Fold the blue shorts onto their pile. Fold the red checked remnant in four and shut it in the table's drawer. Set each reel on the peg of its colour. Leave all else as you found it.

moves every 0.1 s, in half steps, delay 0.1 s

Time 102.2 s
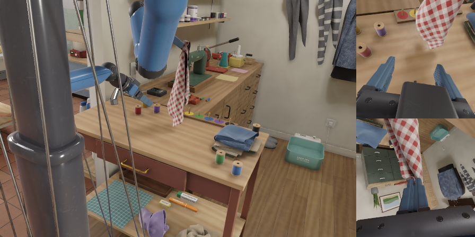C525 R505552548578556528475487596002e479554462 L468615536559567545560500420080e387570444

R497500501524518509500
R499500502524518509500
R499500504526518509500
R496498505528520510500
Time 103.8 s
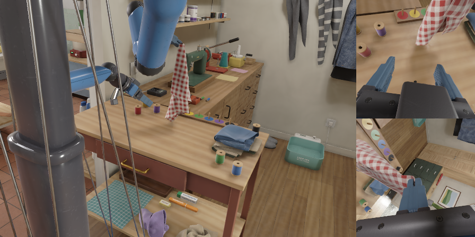C525 R502552551578556529537422551002e477552464 L468615536559567545560500420080e387570444

R497500501519514507500
R499500502517512506500
R499500502515510505500
R499500502511508504500
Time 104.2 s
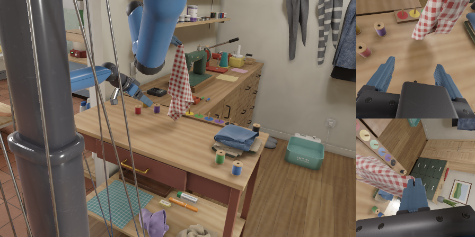C525 R502552552578556528546418535002e477552465 L468615536559567545560500420080e387570444

R497500501508506503500
R498498499
R500498500502500501500
hold
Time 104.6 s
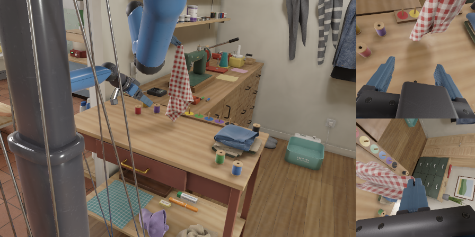C525 R502552552578556528549417528002e477551465 L468615536559567545560500420080e387570444

hold
hold
hold
hold
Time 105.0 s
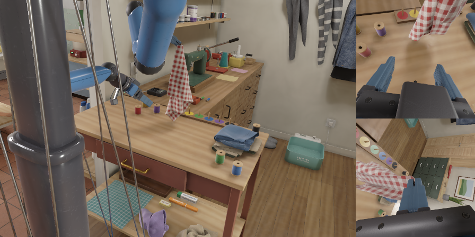C525 R502552552578556529549417527002e477551465 L468615536559567545560500420080e387570444

hold
hold
hold
hold
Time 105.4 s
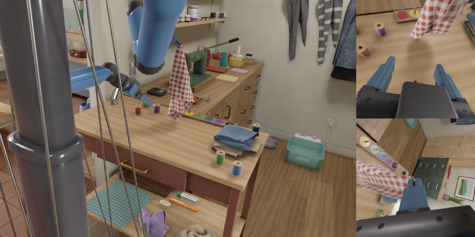C525 R502552552578556529549417527002e477551465 L468615536559567545560500420080e387570444

hold
hold
hold
hold
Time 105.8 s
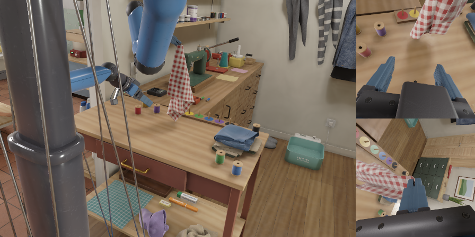C525 R502552552578556529549417527002e477551465 L468615536559567545560500420080e387570444

hold
hold
hold
hold
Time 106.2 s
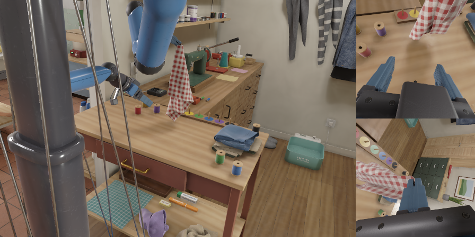C525 R502552552578556529549417527002e477551465 L468615536559567545560500420080e387570444

hold
hold
hold
L501498504501506498460
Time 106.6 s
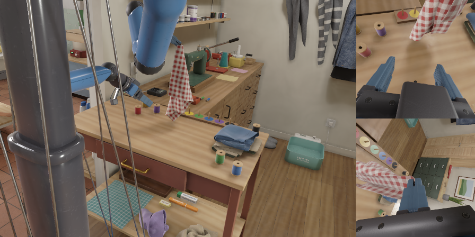C525 R502552552578556529549417527002e477551465 L468615536559567545560500420080e387570444

L501494509502514494460
L502490511503520492460
L504490514503524492500
L504488518503528491500
